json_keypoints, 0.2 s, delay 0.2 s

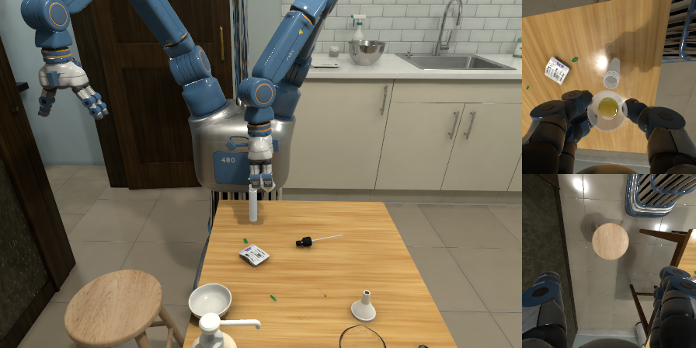R 432 -395 305, 0 0 -100, 0 100 0, 115, tips 0 -72 116, 15 70 117, -15 70 117. L 468 87 139, 13 8 -99, -99 5 -12, 32, tips 0 27 116, 15 -28 118, -15 -26 117. Camera 1264 104 579, -88 -2 -48, -3 100 0
{"right": {"points": [431.7, -394.5, 425.4, 431.6, -461.8, 305.4, 431.6, -327.2, 305.4], "thumb": [0.0, -71.6, 115.8], "index": [15.2, 70.4, 117.4], "middle": [-15.3, 70.4, 117.4]}, "left": {"points": [452.9, 77.8, 257.2, 442.6, 88.7, 135.3, 493.7, 86.0, 141.7], "thumb": [0.0, 27.3, 116.1], "index": [15.3, -27.6, 117.5], "middle": [-15.1, -26.1, 117.3]}}

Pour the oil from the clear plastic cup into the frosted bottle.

{"right": {"points": [431.6, -394.4, 425.4, 431.5, -461.7, 305.4, 431.5, -327.1, 305.5]}, "left": {"points": [449.5, 66.2, 253.7, 448.4, 85.1, 133.8, 485.1, 82.8, 138.8], "thumb": [0.0, 24.6, 115.0], "index": [14.4, -23.8, 116.5], "middle": [-15.2, -23.8, 116.4]}}
